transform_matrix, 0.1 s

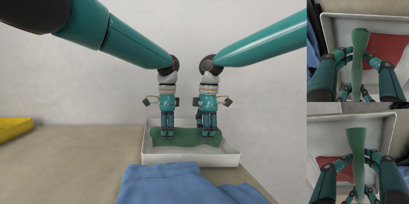R 567 -183 75, 0 1 -100, -100 0 0, 19, tips 0 -19 146, 12 17 147, -12 17 146. L 566 -45 76, -1 0 -100, 100 -1 -1, 16, tips 0 16 146, 12 -17 147, -12 -17 146. Base. Head 0 14. Camera 201 0 285, 97 0 -25, 0 -100 0
right matrix: 0.002 -1.000 -0.004 0.567 -1.000 -0.002 0.007 -0.183 -0.007 0.004 -1.000 0.075; gripper: 0.019; thumb: 0.000 -0.019 0.146; index: 0.012 0.017 0.147; middle: -0.012 0.017 0.146
left matrix: 0.007 1.000 -0.007 0.566 1.000 -0.007 0.000 -0.045 0.000 -0.007 -1.000 0.076; gripper: 0.016; thumb: 0.000 0.016 0.146; index: 0.012 -0.017 0.147; middle: -0.012 -0.017 0.146
base: 0.000 0.000 0.000
head: 0.002 0.250

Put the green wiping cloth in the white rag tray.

right matrix: 0.001 -1.000 -0.004 0.568 -1.000 -0.001 0.006 -0.182 -0.006 0.004 -1.000 0.066; gripper: 0.016; thumb: 0.000 -0.017 0.146; index: 0.012 0.016 0.147; middle: -0.012 0.015 0.146
left matrix: 0.007 1.000 -0.005 0.566 1.000 -0.007 0.000 -0.045 0.000 -0.005 -1.000 0.066; gripper: 0.015; thumb: 0.000 0.016 0.145; index: 0.012 -0.016 0.147; middle: -0.012 -0.016 0.146
